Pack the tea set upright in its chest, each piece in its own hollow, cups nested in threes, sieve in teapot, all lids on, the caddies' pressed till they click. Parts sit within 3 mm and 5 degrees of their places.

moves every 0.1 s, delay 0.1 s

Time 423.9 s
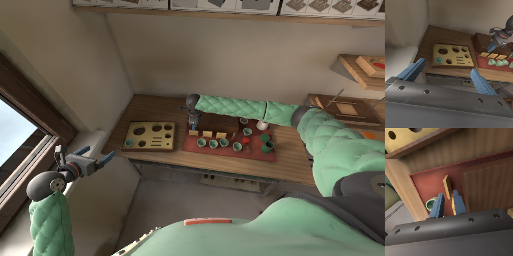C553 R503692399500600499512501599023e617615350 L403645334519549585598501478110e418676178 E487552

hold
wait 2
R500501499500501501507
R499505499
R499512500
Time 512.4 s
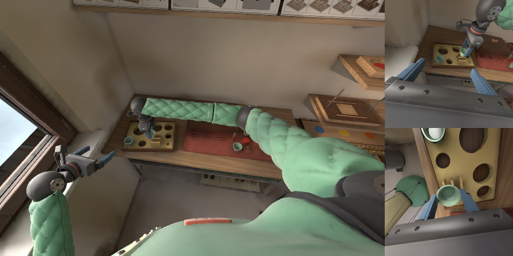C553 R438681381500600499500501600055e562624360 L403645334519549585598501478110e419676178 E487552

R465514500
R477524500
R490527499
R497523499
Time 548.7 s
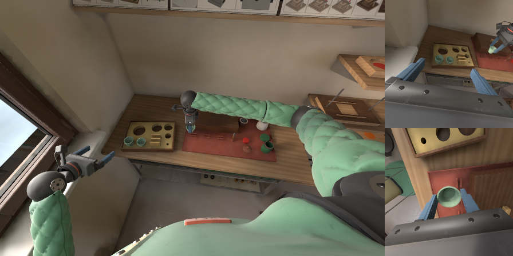C553 R493679389499600500501500600055e610617352 L403646334519549585598501478110e418676178 E487552

R452498493e455508514
R453499493501500500500
R453498493
R453498492
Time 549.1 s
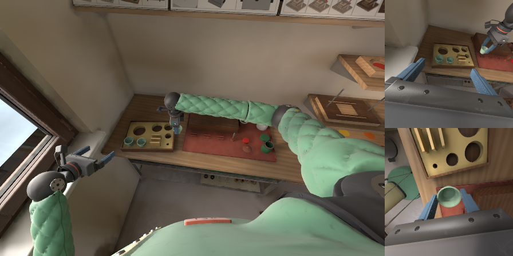C553 R474679387500600500501500600055e593621357 L403646334519549585598501478110e418676178 E487552

R452498494
R452499494
R453499494
R454499493
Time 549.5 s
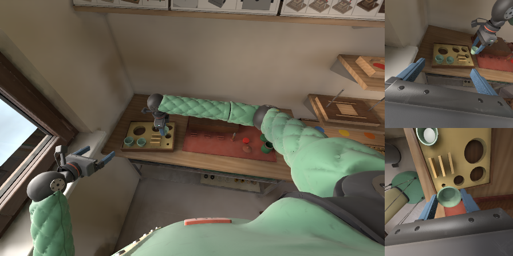C553 R454679385500600500501500600055e574624359 L403646334519549585598501478110e418676178 E487552

R456499493e454500504
R455499494
R455499494
R457502493
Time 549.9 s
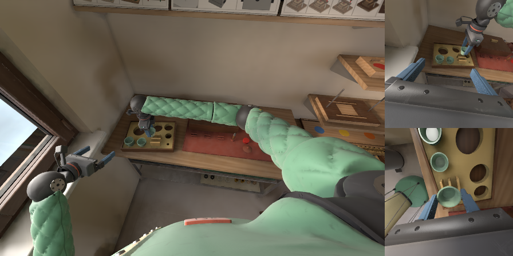C553 R435680383500600500501500600055e556624360 L403646334519549585598501478110e419676178 E487552

R465510494
R473518495
R485523497
R494521499
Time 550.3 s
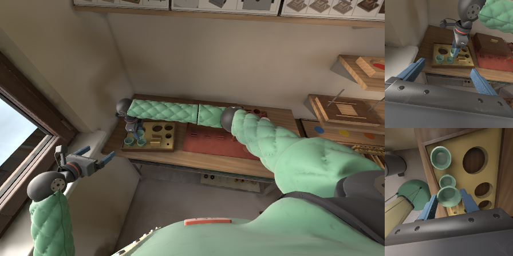C553 R422685381500600500501500600055e545626358 L403646334519549585598501478110e419676178 E487552

R500516499
R501508500
R501502500
hold
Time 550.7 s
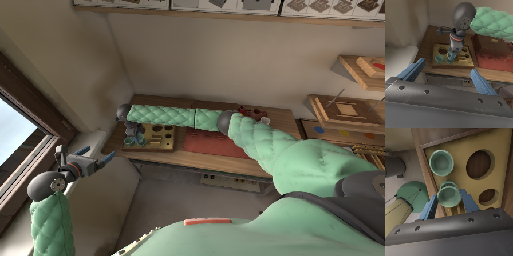C553 R421692381500600500501500600055e544628356 L404646334519549585598501478110e419676178 E487552

hold
hold
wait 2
R503498499
R504498499
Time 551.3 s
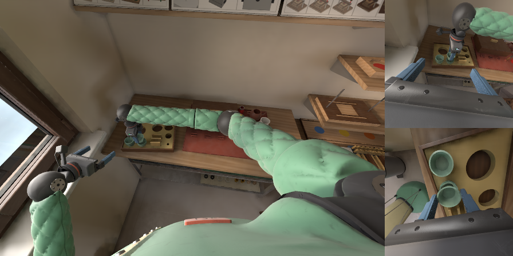C553 R420692381500600500501500600055e544628356 L403646334519549585598501478110e419676178 E487552

hold
hold
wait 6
R501501499
R501503499
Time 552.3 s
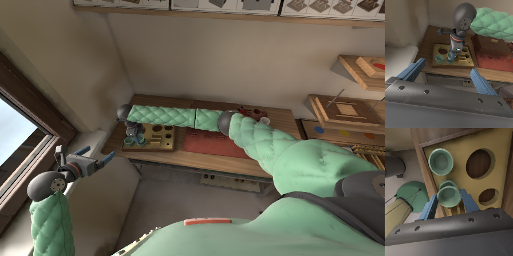C553 R421692381500600500501500600055e544628356 L403646334519549585598501478110e419676178 E487552

R502506499
R502507498
R502509498
R501508498
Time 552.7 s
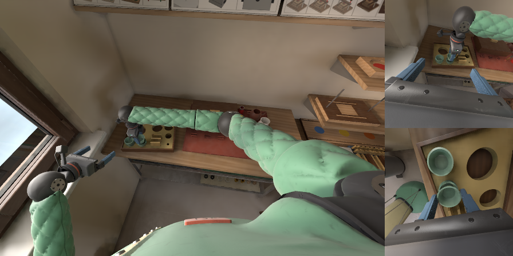C553 R421695381500600500501500600055e544630355 L403646334519549585598501478110e419676178 E487552

R502507499
R502505499
hold
R501500499
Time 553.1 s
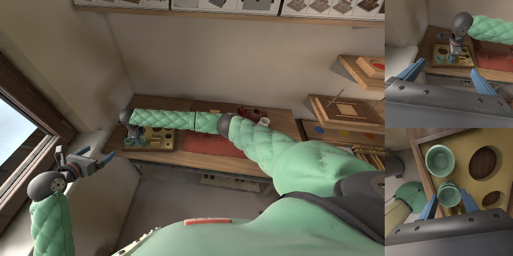C553 R422698381500600500501500600055e544631354 L403646334519549585598501478110e419676178 E487552

hold
hold
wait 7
R501499499
R501500499e495497502
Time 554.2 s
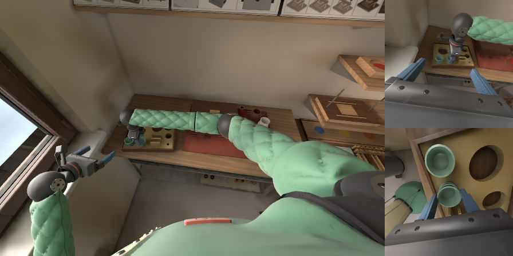C553 R422699381500600500501500600055e544631354 L403646334519549585598501478110e419676178 E487552

R501501499
R501500500
R501500500
R501500500
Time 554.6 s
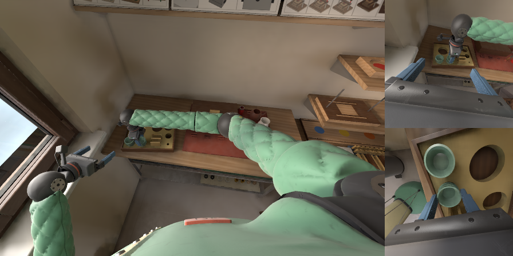C553 R422699381500600500501500600055e544630355 L403646334519549585598501478110e419676178 E487552

hold
hold
R501499499
hold
R501498499
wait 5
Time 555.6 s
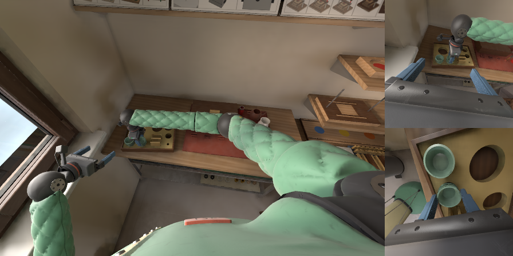C553 R421700381500600500501500600055e544630355 L403646334519549585598501478110e419676178 E487552

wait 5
R502498499500500500515
R502498499500500500507
hold
hold
hold
hold
R501495499
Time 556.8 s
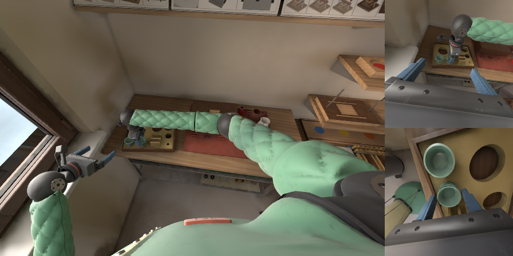C553 R422700381500600500501500600062e544630355 L403646334519549585598501478110e419676178 E487552

R501491499
R501482499
R503475500
R510466502
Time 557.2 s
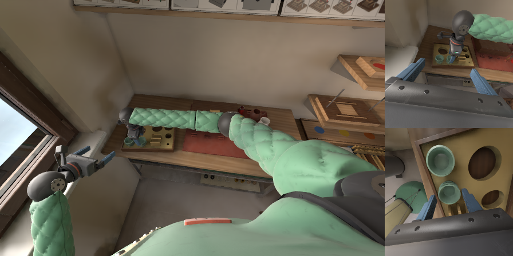C553 R422695381500600500501500600062e544629355 L403646334519549585598501478110e419676178 E487552

R518464503
R532471506
R546483508
R555493508e547495504
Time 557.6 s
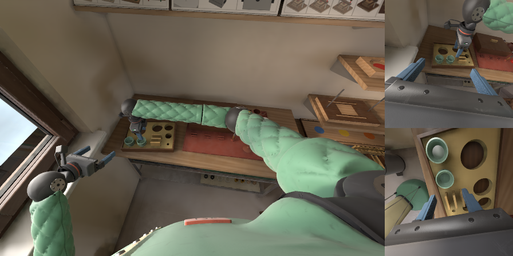C553 R431683383500600501501499600062e552626359 L404646334519549585598501478110e419676178 E487552

R554497508
R553499509
R553501508499500500511
R554501509
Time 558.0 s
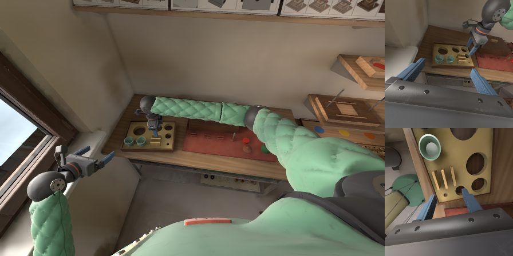C553 R452683386499600500501500600062e572624359 L403646334519549585598501478110e419676178 E487552

R554500510
R555499511
R555498510e544489494
R554497510
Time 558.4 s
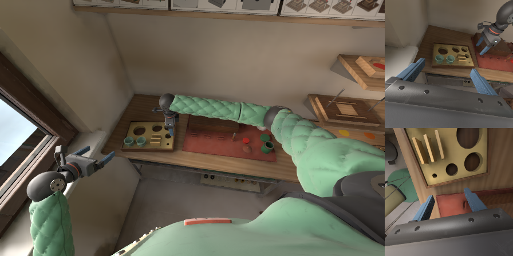C553 R477683391499600500501500600073e597621355 L403646334519549585598501478110e418676178 E487552

R554497510
R553498509
R553498509
R552499508
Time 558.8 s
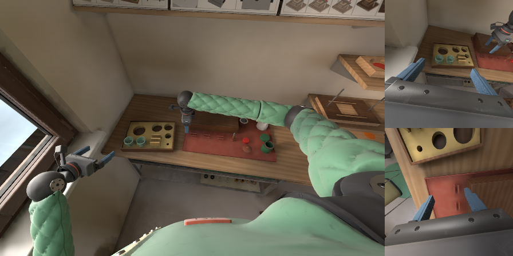C553 R496682395499600500501500600073e611617352 L403645334519549585598501478110e418676178 E487552

R552500508
R554500508e537484486
R554499508
R552498508
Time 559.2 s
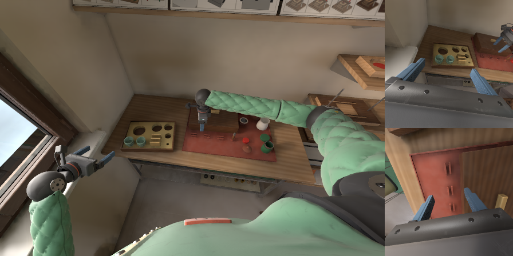C553 R520682399499600500501500600073e632609343 L403645334519549585598501478110e418676179 E487552

R553499508
R552499509
R554498510
R553497509e527481484
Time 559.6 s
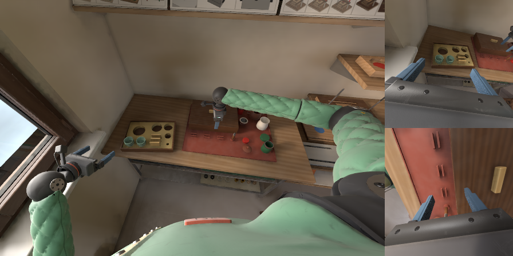C553 R542682403499600500501500600073e645603335 L402645334519549585598501478110e417676179 E487552

R553497509
R552497508
R552497508
R550498508
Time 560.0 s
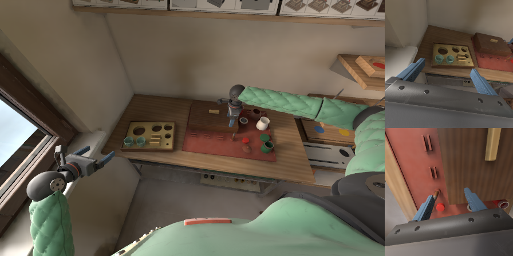C553 R564682407499600500501500600073e656595327 L402646334519549585598501478110e417676179 E487552

R552499509
R551499509
R552498509
R551498509e513485489
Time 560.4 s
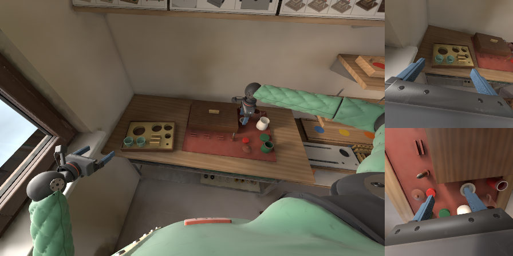C553 R582682410499600500501500600073e662590322 L402646334519549585598501478110e417676179 E487552

R552499509
R553499510
R552500509
R550499509
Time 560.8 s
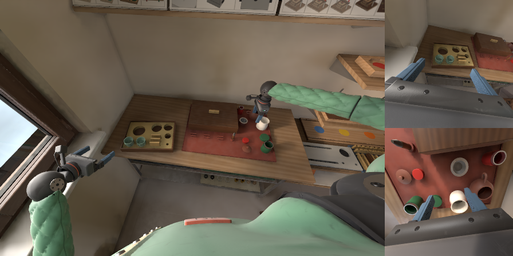C553 R604683414499600500501500600073e668584316 L402646334519549585598501478110e417676179 E487552

R544500508
R534506506
R521512502
R510512500500500499500
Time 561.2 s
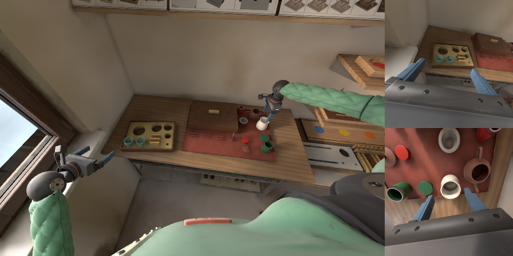C553 R621685418499600499501501600073e671581312 L402646335519549585598501478110e416676179 E487552

R504509500
hold
hold
hold
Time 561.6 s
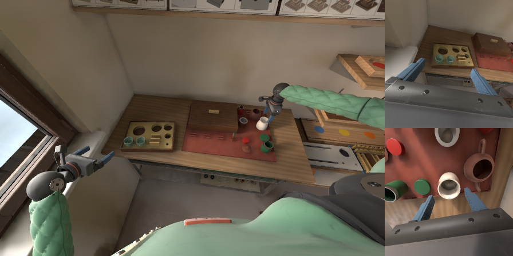C553 R623689418500600499501501600073e670583312 L402646334519549585598501478110e416676179 E487552

hold
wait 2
R498498499
R497498498
hold
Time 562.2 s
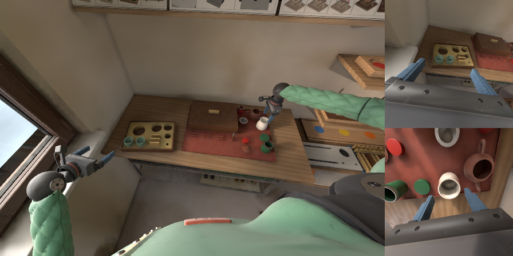C553 R622689418500600499501501600073e670583312 L402646334519549585598501478110e416676179 E487552

hold
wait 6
R499500499
R499504500
R499510500
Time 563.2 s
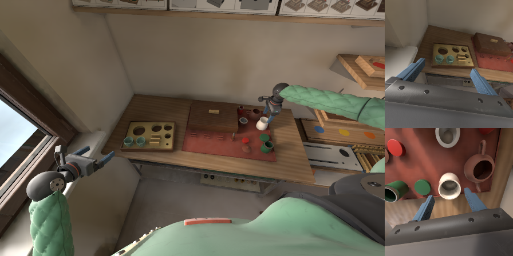C553 R622689418500600499501501600073e670583312 L402646334519549585598501478110e416676179 E487552

R499514500
R500516500
R500515500
R499511499
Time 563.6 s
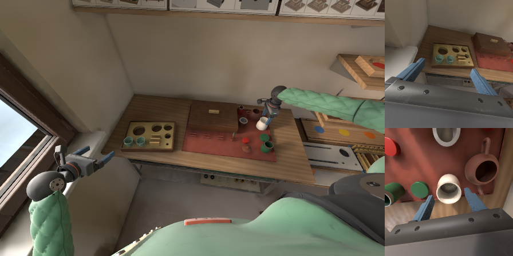C553 R622696418500600499501501600073e668587314 L402646334519549585598501478110e416676179 E487552

R499506498501500500500e496503505
R500501498
R500498499
hold
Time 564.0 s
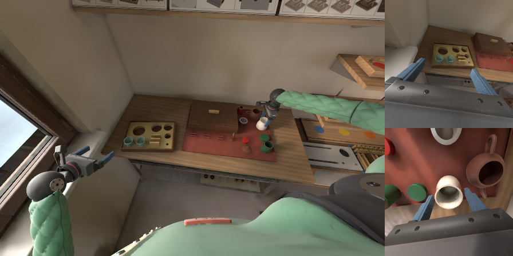C553 R622699418500600500501500600073e668587314 L402646334519549585598501478110e416676178 E487552

hold
R499498499500500500494
hold
hold
R500498499500500500494
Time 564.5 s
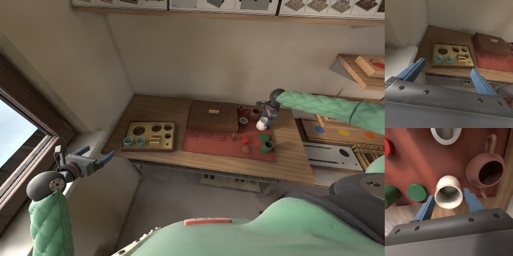C553 R622699418499600500501500600067e668587314 L402646334519549585598501478110e416676179 E487552

hold
R499498499500500500494
hold
hold
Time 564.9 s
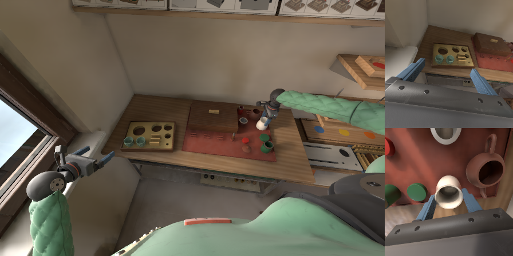C553 R622699418499600500501500600061e668587315 L402646334519549585598501478110e416676179 E487552

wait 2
R500495499
R500490499
R500483498
R499476498
R498466498
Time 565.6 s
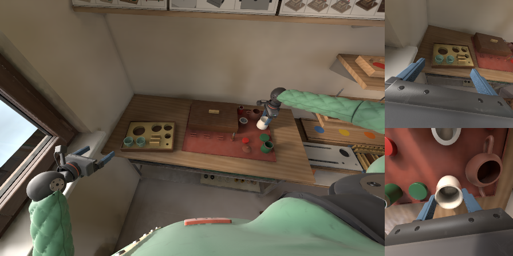C553 R622696418499600500501500600061e669586314 L402646334519549585598501478110e416676178 E487552

R496458499
R492455499
R484459498
R471468498
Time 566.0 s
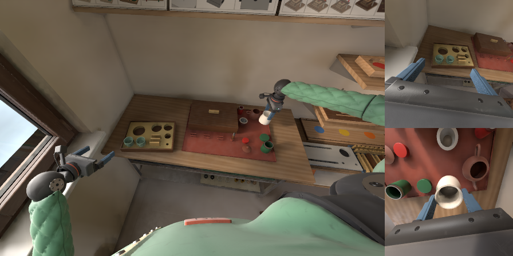C553 R620679418499600500501500600061e672579311 L402646334519549585598501478110e416676179 E487552

R460481497
R452492497
R453496497e486511519
R450499497
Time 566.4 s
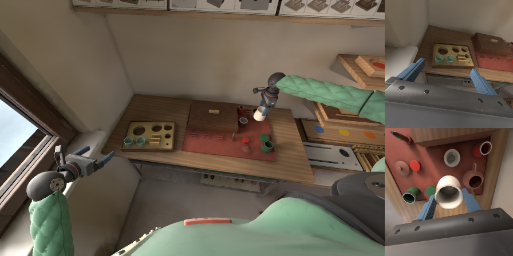C553 R604673417499600500501500600061e668582317 L402646335519549585598501478110e416676179 E487552

R452499497
R450498497
R451497498
R451497497
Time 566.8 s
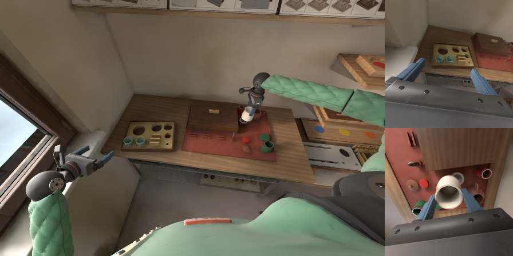C553 R585672417500600500501500600061e662587324 L402645334519549585598501478110e416676179 E487552

R450498496
R453498497
R452498498e474513523
R451498498
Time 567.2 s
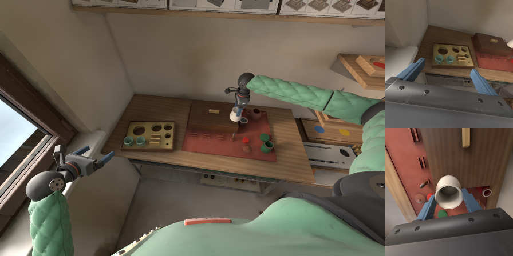C553 R565672416499600500501500600061e653593332 L402645334519549585598501478110e417676179 E487552

R449497498
R450498497
R451497497
R451497497
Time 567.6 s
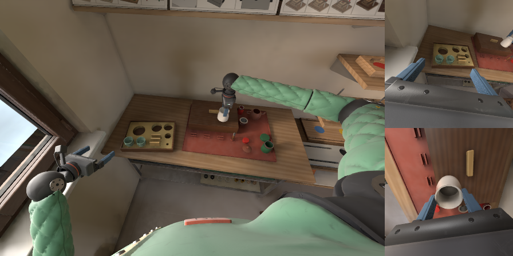C553 R545672416500600500501500600061e642599340 L402645334519549585598501478110e417676178 E487552

R452497497
R451497497
R450497498e462510521
R452498498
